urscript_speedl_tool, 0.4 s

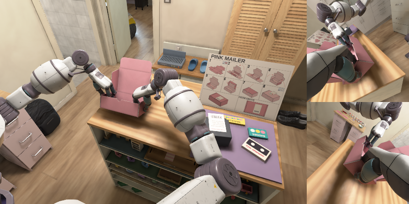R -73 680 678, -1 100 1, -92 -2 39, 4, tips 21 48 153, 30 72 154, 5 73 153. L -284 671 764, 2 100 1, -92 2 39, 3, tips 22 -46 152, 30 -70 154, 5 -69 154. Base. Camera 1649, -2 68 73, 100 3 0

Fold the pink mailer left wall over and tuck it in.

speedl(in_tool([0.000, -0.001, 0.011, 0.00, 0.00, 0.00]), a=5) # right
rq_move(255) # right
set_thumb([0.001, 0.005, -0.002]) # right
set_index([0.000, -0.004, -0.002]) # right
set_middle([-0.001, -0.003, -0.002]) # right
speedl(in_tool([0.000, 0.002, 0.013, 0.00, 0.00, 0.00]), a=5) # left
rq_move(255) # left
set_thumb([0.000, 0.000, 0.000]) # left
set_index([0.000, 0.000, 0.000]) # left
set_middle([0.000, 0.000, 0.000]) # left
set_base([0.000, 0.000, 0.000])
